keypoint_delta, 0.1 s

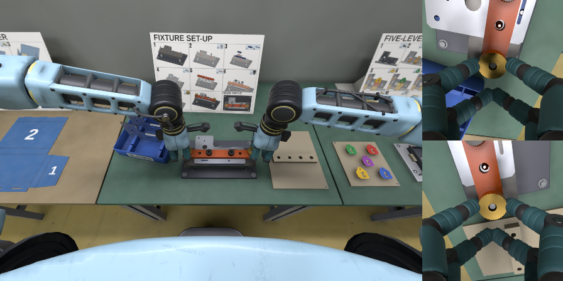R 149 480 253, -1 100 0, 22 0 98, 22, tips 18 -19 130, 19 19 131, -19 4 126, -19 -5 126. L -93 480 254, 0 100 0, 17 0 -98, 22, tips 20 19 130, 19 -19 130, -19 -5 125, -19 5 126. Base. Head 0 58. Camera 583, 0 85 53, 100 0 0

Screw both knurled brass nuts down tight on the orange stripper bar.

R500499500504501514498501485t500527486i500459474m500473480r500526480 L500499500498501514503501486t500473487i498541474m500524483r500476483 B500500500
